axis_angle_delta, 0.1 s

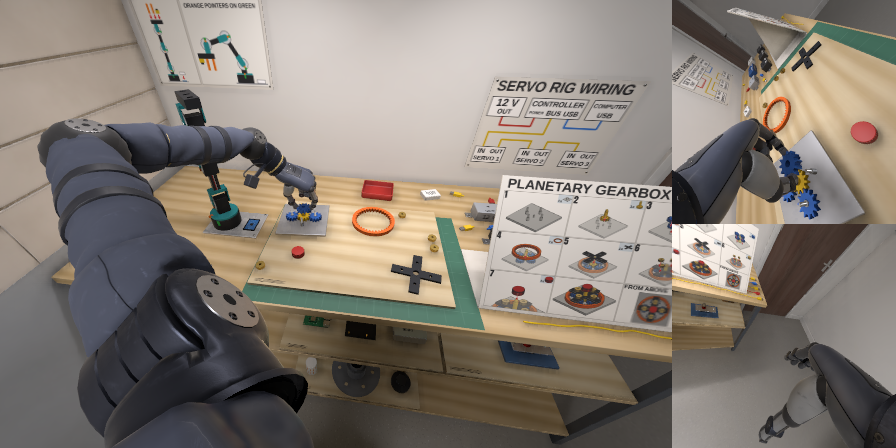R 388 -434 268, 0 0 -100, 100 0 0, 96, tips 15 -12 123, 21 106 124, 4 106 125, -13 107 122, -28 104 102. L 415 614 94, 14 15 -98, -75 67 0, 18, tips 15 -23 124, 15 -67 125, 7 -44 63, -11 -42 56, -22 -41 51. Base. Head 52 40. Camera 102 67 546, 47 60 -64, 79 -62 0

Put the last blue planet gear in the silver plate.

right position: 0.0 0.0 0.0
left position: -0.7 0.6 -2.2; rotation: -0.01 0.01 -1.00 0.5; gripper: 0.3; thumb: 0.2 -1.5 -0.3; index: 0.2 1.4 -0.4; middle: 0.0 -0.1 0.0; ring: 0.0 0.0 0.0; little: 0.1 0.1 0.1
base: 0.0 0.0 0.0
